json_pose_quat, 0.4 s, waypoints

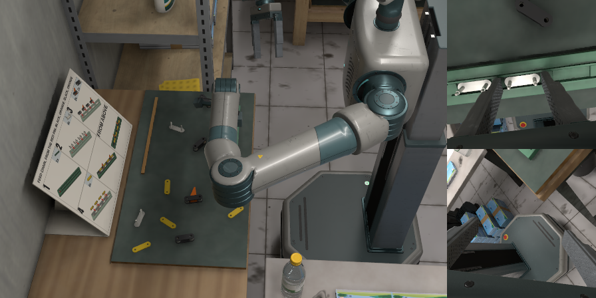R 359 -247 105, -8 68 -73, 51 -60 -61, 128. L 482 114 44, 0 1 -100, -1 -100 -1, 60. Base. Camera 399 1239 1496, 5 -61 -79, -100 -5 -3
{"right": {"position": [0.359, -0.247, 0.105], "rotation": [0.362, -0.893, -0.261, -0.063], "gripper": 0.128}, "left": {"position": [0.482, 0.114, 0.044], "rotation": [0.004, -1.000, 0.007, -0.001], "gripper": 0.060}, "base": [0.000, 0.000, 0.000]}

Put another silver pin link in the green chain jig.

{"left": {"position": [0.493, 0.124, 0.083], "rotation": [0.005, -1.000, 0.012, -0.001]}}
